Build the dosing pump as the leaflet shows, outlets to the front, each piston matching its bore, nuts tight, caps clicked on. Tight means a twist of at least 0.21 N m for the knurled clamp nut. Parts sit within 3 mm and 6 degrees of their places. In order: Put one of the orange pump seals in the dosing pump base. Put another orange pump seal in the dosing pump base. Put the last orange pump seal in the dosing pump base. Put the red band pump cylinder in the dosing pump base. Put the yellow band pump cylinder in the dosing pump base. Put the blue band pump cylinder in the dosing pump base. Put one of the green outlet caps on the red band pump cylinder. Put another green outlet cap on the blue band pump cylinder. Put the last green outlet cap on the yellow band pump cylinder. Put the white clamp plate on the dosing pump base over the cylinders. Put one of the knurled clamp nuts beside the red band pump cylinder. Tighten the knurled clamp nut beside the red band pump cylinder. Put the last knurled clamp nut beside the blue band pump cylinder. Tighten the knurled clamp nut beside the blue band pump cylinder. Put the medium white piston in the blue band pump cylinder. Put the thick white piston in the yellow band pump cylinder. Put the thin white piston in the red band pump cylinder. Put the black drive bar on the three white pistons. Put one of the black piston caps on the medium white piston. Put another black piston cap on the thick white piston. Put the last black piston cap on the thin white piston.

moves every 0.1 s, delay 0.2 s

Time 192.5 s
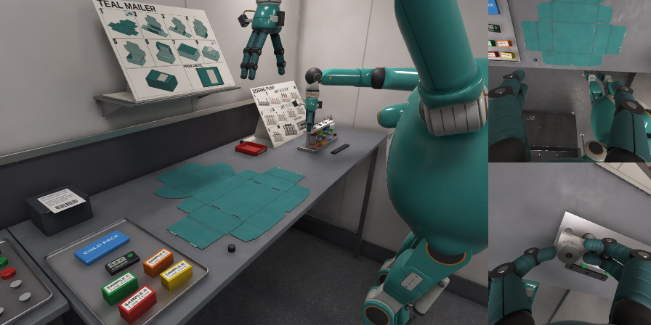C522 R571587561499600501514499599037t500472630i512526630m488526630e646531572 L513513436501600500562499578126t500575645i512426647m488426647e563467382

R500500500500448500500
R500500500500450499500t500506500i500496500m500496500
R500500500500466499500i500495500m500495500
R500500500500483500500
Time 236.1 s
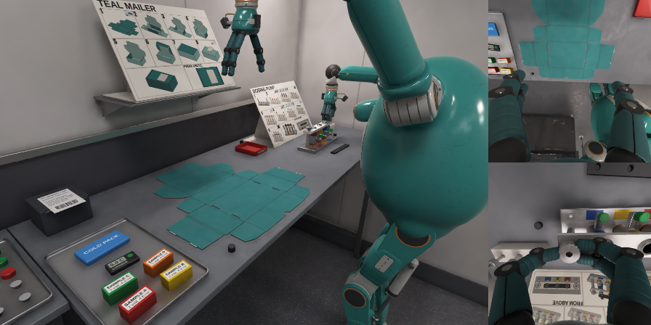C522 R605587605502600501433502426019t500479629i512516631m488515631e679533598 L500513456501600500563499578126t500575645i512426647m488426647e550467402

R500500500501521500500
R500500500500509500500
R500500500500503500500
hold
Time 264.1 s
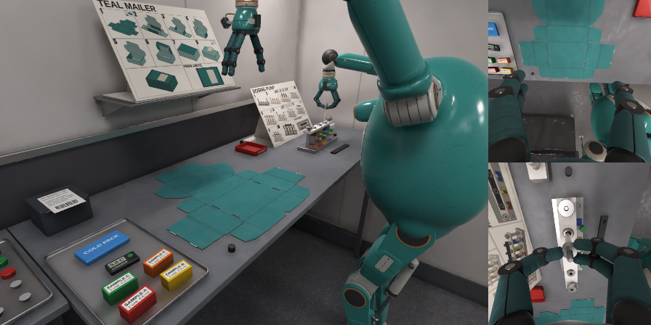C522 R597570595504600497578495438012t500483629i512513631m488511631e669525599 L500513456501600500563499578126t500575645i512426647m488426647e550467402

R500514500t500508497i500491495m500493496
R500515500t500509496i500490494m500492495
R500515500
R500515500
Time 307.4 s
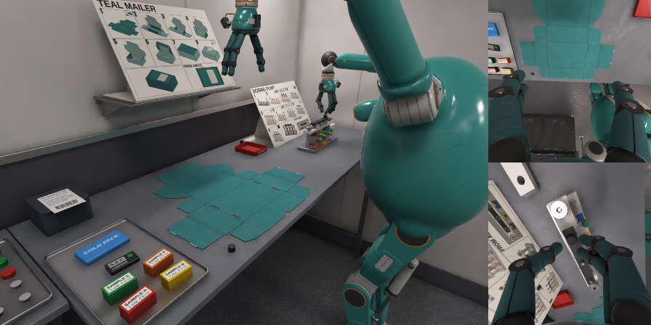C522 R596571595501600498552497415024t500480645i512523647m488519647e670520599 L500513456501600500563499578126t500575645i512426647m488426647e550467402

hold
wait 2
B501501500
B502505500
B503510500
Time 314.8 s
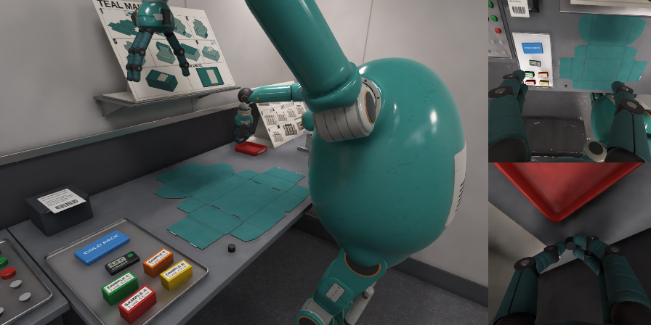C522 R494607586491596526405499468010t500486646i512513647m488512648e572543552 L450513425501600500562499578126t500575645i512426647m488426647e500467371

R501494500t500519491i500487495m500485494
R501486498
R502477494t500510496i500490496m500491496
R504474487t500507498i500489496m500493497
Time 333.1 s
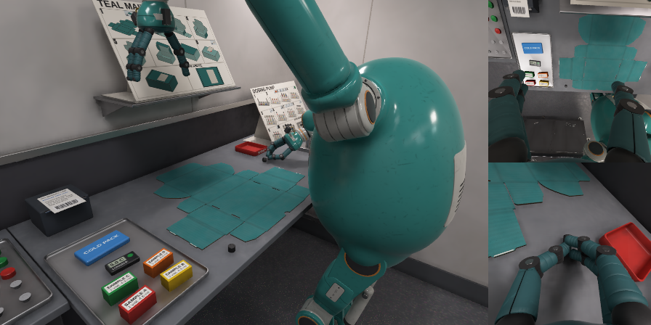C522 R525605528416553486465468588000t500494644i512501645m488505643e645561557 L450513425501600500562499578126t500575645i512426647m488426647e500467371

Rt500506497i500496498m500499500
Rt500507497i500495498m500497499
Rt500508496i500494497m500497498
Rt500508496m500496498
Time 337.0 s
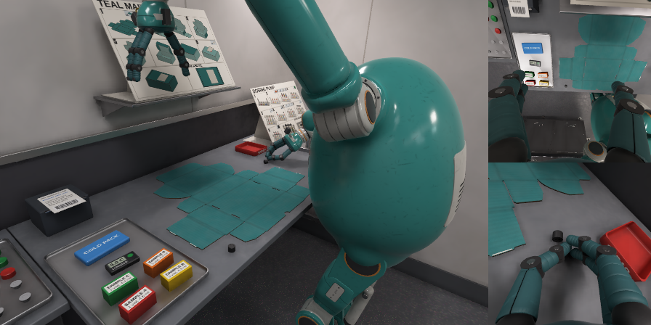C522 R525606528416553486465468588000t500493645i512504646m488509646e645561557 L450513425501600500562499578126t500575645i512426647m488426647e500467371

Ri500510500
hold
hold
hold
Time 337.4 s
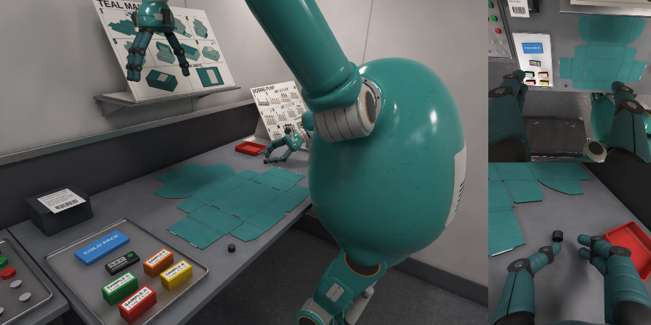C522 R525606528416553486465468588026t500478645i512521647m488521647e645561557 L450513425501600500562499578126t500575645i512426647m488426647e500467371

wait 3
R501499500t500496500i500504500m500504500
R502489500t500493500i500507500m500507500
R503478501
R502473500
R501475500
R500484500
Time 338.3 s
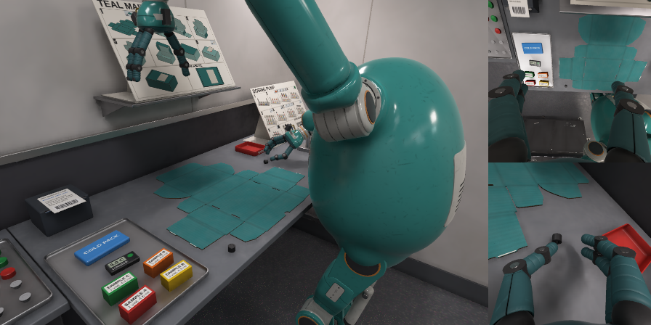C522 R526602528416553486465468588038t500472645i512527647m488527647e646558558 L450513425501600500562499578126t500575645i512426647m488426647e500467371

hold
hold
hold
hold
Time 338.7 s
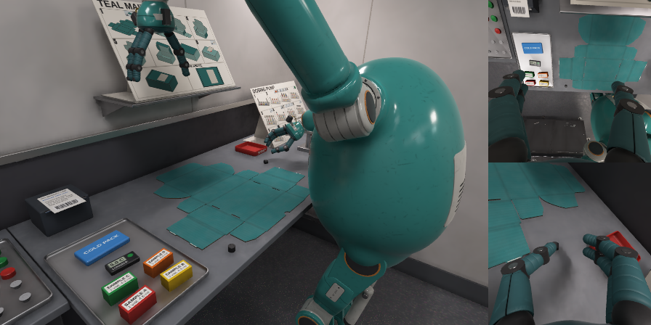C522 R526594528416553486465468588041t500471645i512528647m488528647e646553559 L450513425501600500562499578126t500575645i512426647m488426647e500467371

R498500499501501494500i500499500m500499500
R496499497502502488500t500502500i500498500m500498500
R495498496502503485500i500496500m500496500
R495499495502503482500i500498500m500498500e464491511
R495499495502502481500t500502500i500498500m500498500
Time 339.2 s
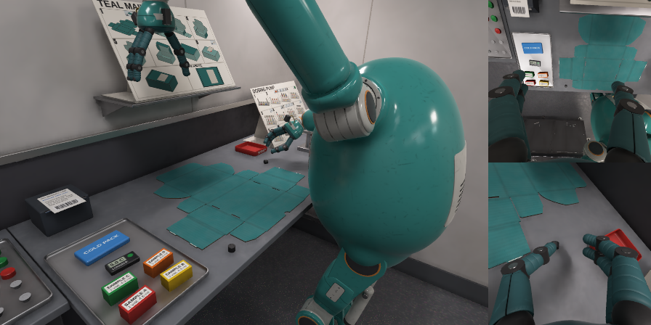C522 R525594528421560488464470588040t500471645i512528647m488528647e642552561 L450513425500600500562499578126t500575645i512426647m488426647e500467371

R494498495503502481500t500501500
R494498495503503481500t500501500i500498500m500498500
R494499495503503481500t500502500i500499500m500499500
R494499495503503481500i500498500m500498500
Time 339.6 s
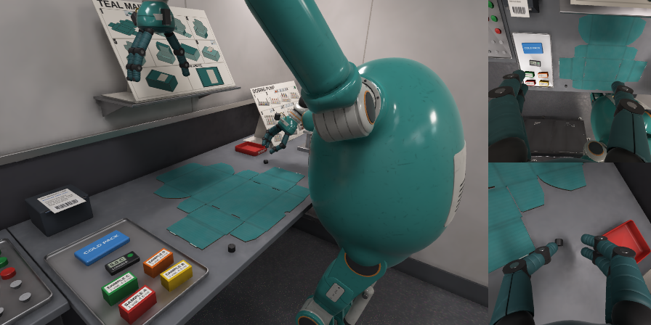C522 R523595525440579492460478589035t500473645i512525647m488525647e625549565 L450513425501600500562499578126t500575645i512426647m488426647e500467371

R494499495502503481500i500499500m500499500
R494499495502502481500i500501500m500500499
R494499495503502481500i500501500m500501500
R493500495503503481500
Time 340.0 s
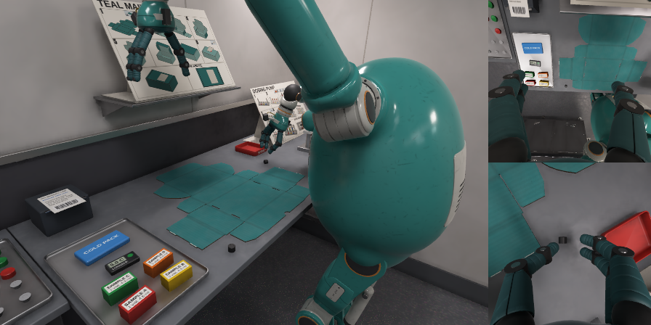C522 R522595523464593497458486590031t500475645i512523647m488523647e606546565 L450513425500600500562499578126t500575645i512426647m488426647e500467371

R493500494503503481500
R494500495503502482500
R495501496502500484500
R497501497501493490500
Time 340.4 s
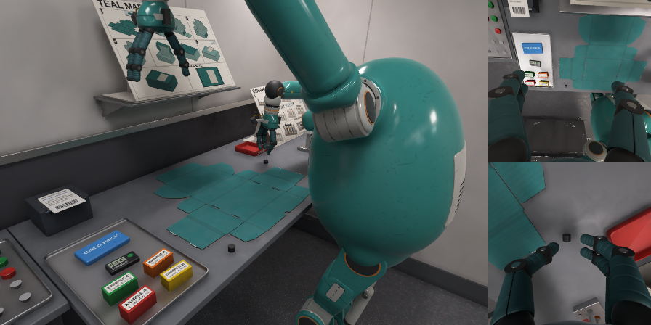C522 R520595521492600502459495591032t500475645i512524647m488524647e587543560 L450513425501600500562499578126t500575645i512426647m488426647e500467371

R498500499499485496500
R500501500499481498500
R500501500499482499500
R499501500498485500500
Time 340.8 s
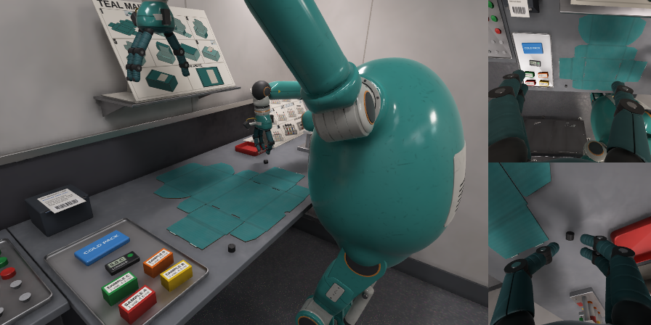C522 R518595519508600504449501586032t500475645i512524647m488524647e578541556 L450513425501600500562499578126t500575645i512426647m488426647e500467371

R500501500499488500500
hold
R500500500500498500500
hold
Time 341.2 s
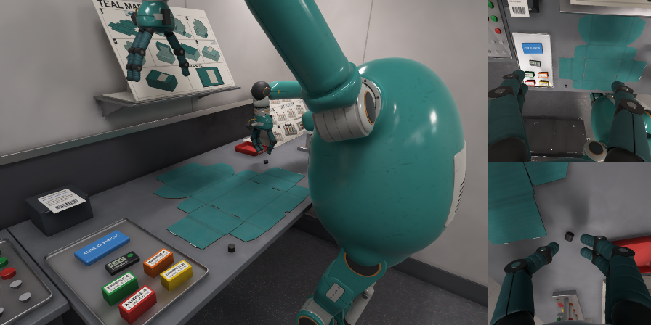C522 R518596520508600504430503572032t500475645i512524647m488524647e578541556 L450513425501600500562499578126t500575645i512426647m488426647e500467371

hold
hold
R500510500500501500500
R501519500500502500500
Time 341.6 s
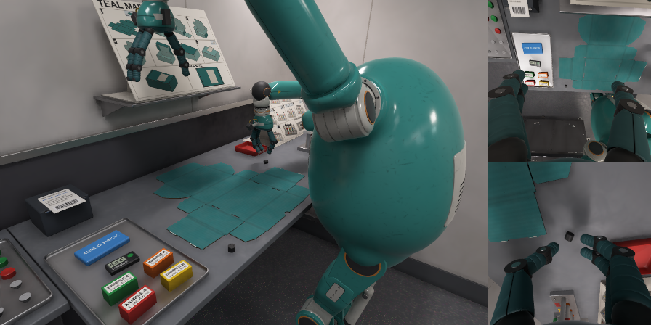C522 R518596520508600504429503570032t500475645i512524647m488524647e578541556 L450513425501600500562499578126t500575645i512426647m488426647e500467371

R501522500
R500520500
R500517500
R500513499
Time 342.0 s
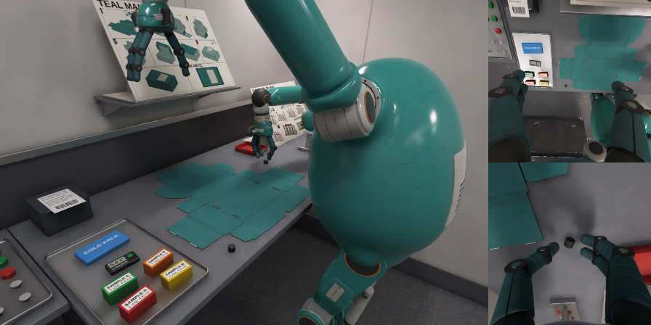C522 R518603520508600504430503572032t500475645i512524647m488524647e579544556 L450513425501600500562499578126t500575645i512426647m488426647e500467371

R500507500
hold
hold
R500501500t500503500i500496500m500496500
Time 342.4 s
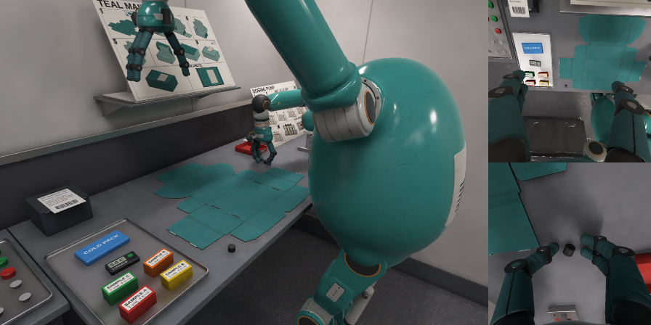C522 R518608519508600504430503572032t500475645i512524646m488524647e579547555 L450513425501600500562499578126t500575645i512426647m488426647e500467371

Rt500504500m500495500
Ri500495500m500495500
Rt500504500i500496500m500495500
Rt500504500i500496500m500495500
Ri500496501m500495500
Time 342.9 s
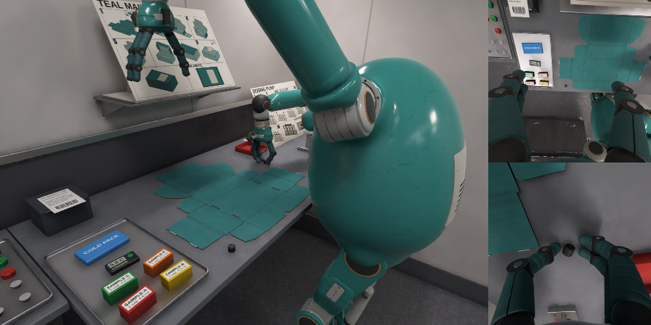C522 R518608520508600504430503572025t500479645i512521646m488520647e579547555 L450513425501600500562499578126t500575645i512426647m488426647e500467371

Rt500504501i500496501m500495500
Rt500504501i500496501m500495500
Rt500504500i500495500m500495500
Rt500500499i500494500m500499500
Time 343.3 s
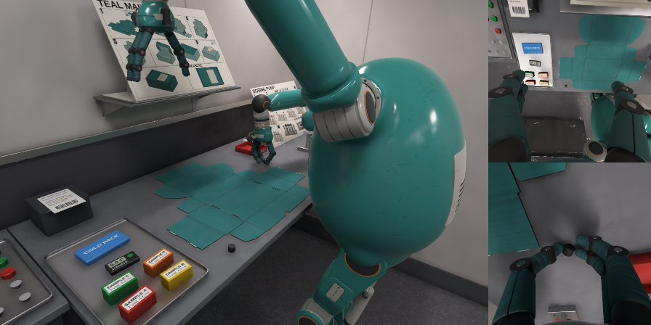C522 R518608520508600504430502572016t500483645i512517647m488515647e579547555 L450513425501600500562499578126t500575645i512426647m488426647e500467371

Ri500494499
Ri500495500
Ri500495500
Rt500499500i500496500
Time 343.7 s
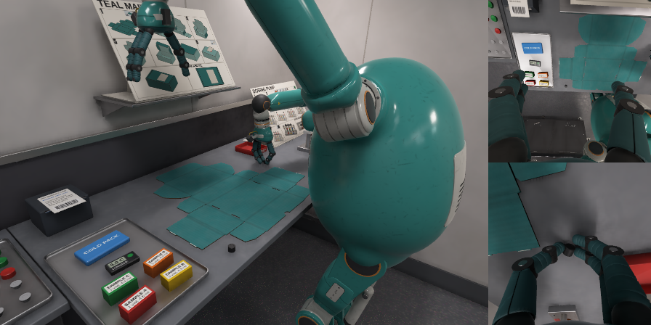C522 R518608519508600504430503572012t500484646i512512647m488514647e579547555 L450513425501600500562499578126t500575645i512426647m488426647e500467371

Ri500498500m500498499
Rt500504499i500498499m500495498
Rt500510497i500495498m500491497
Rt500513495i500492496m500489496
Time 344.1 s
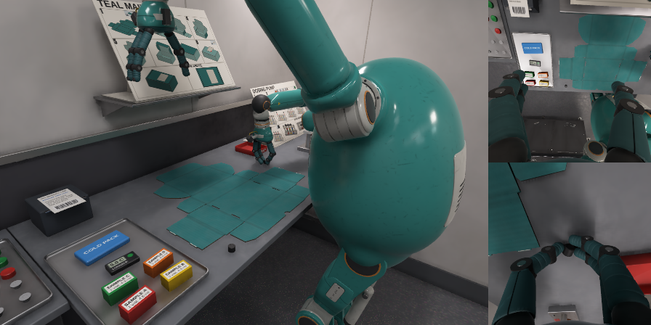C522 R518608519508600504430503572011t500482645i512506646m488514647e579547555 L450513425501600500562499578126t500575645i512426647m488426647e500467371

Ri500494497
Ri500495498m500487495
Rt500509497i500498499
Rt500508497m500486494
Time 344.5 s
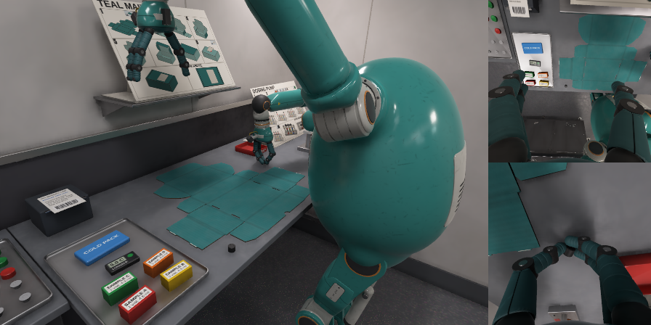C522 R519608519508600504430503572003t500487644i512500643m488513647e579547555 L450513425501600500562499578126t500575645i512426647m488426647e500467371

hold
R500500500
R499493500
R499487500499500502500
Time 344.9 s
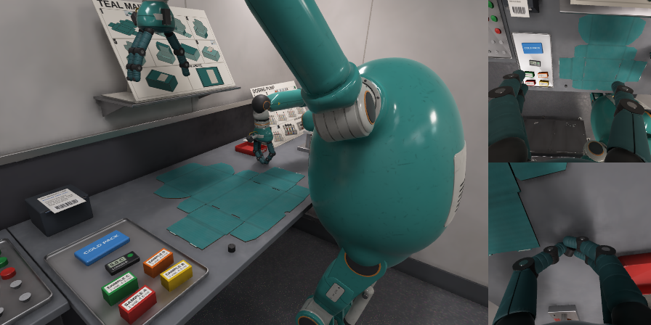C522 R519608519508600504430503572002t500487644i512499643m488513647e579547555 L450513425501600500562499578126t500575645i512426647m488426647e500467371

R500489501498501507500
R501496501496501511500
R502500501495501514500
R502500501494501516500
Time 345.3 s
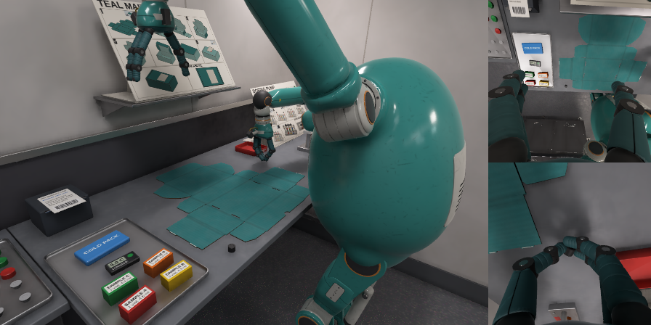C522 R518604519505600503430502572002t500487644i512499643m488513647e581545557 L450513425501600500562499578126t500575645i512426647m488426647e500467371

R501500501494502517500
R501500501494502517500
R501500500494501517500
R501500500494501517500
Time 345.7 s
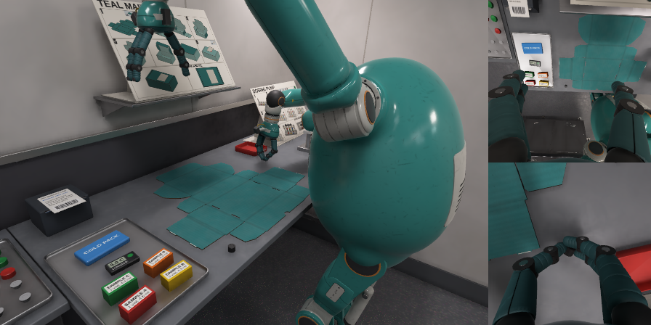C522 R518604520484599496433492573002t500487644i512499643m488513647e594548562 L450513425501600500562499578126t500575645i512426647m488426647e500467371

R501500501494501517500
R501500501494501517500
R501501500494501517500
R501501500494501517500
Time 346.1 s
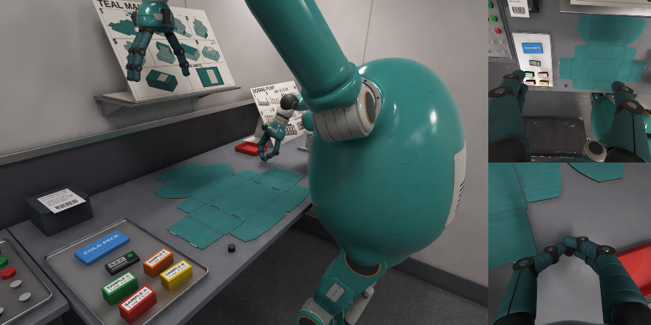C522 R518603520456589487439481577002t500487644i512499643m488513647e609552564 L450513425501600500562499578126t500575645i512426647m488426647e500467371

R501501500494502517500m500485494
R501501501494502517500
R500501500494501517500
R500501500495501517500
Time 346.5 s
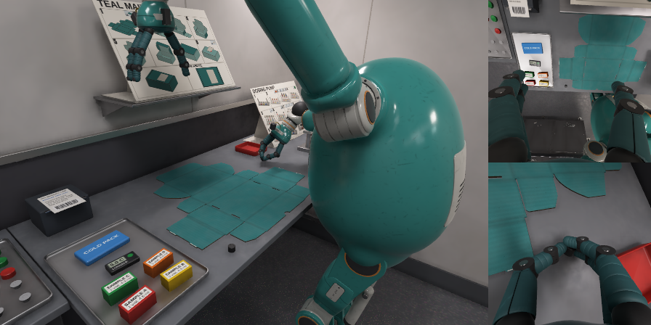C522 R518603520435574482446473580002t500487644i512499643m488513647e624557563 L450513425501600500562499578126t500575645i512426647m488426647e500467371

R500501500494501517500
R500502500494501516500
R500502500495502515500
R500503500496502514500
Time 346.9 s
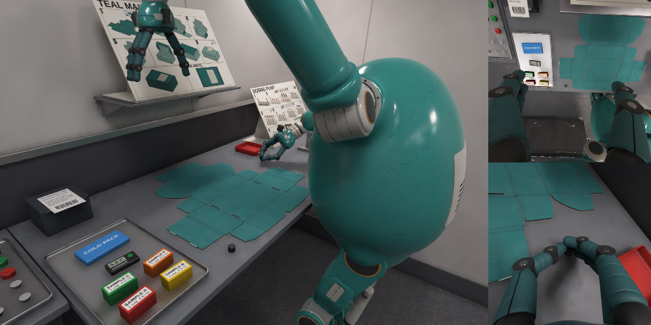C522 R517602521418553478456467584002t500487644i512499643m488513647e636563558 L450513425501600500562499578126t500575645i512426647m488426647e500467371

R501506500497501509500
R500509500498500504500
R500507500
hold
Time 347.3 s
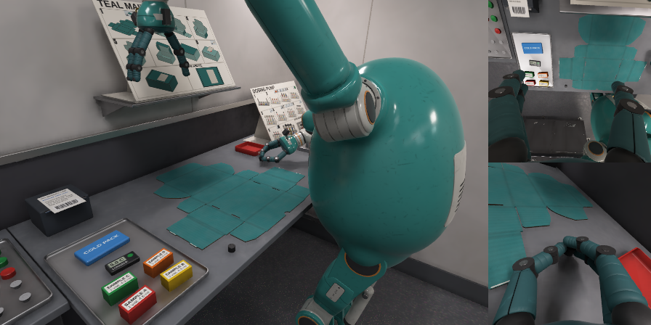C522 R518603521409536477464465587002t500487644i512499643m488513647e642571552 L450513425501600500562499578126t500575645i512426647m488426647e500467371

hold
hold
Rt500507498
hold
hold
